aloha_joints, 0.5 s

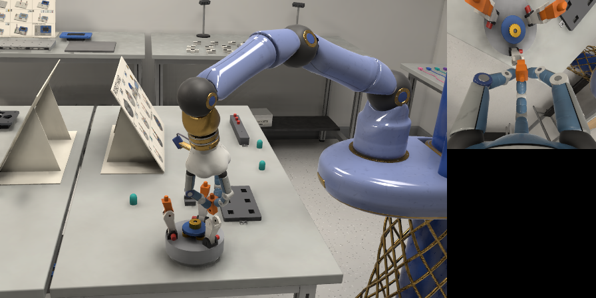R joints -15 61 38 52 -33 91 -141, 545 271 993, -19 -18 -96, -97 -9 21, 13, tips 0 -17 146, 16 9 146, -8 4 142. Torso joints 591. Base. Camera 688 1241 1526, -15 -91 -39, -99 14 4
[-0.268, 1.072, 0.655, 0.904, -0.576, 1.583, -2.469, 0.09, 0.000, -0.017, 0.146, 0.016, 0.009, 0.146, -0.008, 0.004, 0.142, 0.591, 0.000, 0.000, 0.000]

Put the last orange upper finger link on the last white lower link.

[-0.265, 1.070, 0.656, 0.916, -0.575, 1.567, -2.466, 0.00, 0.000, -0.010, 0.143, 0.008, 0.000, 0.141, -0.007, 0.004, 0.141, 0.591, 0.000, 0.000, 0.000]
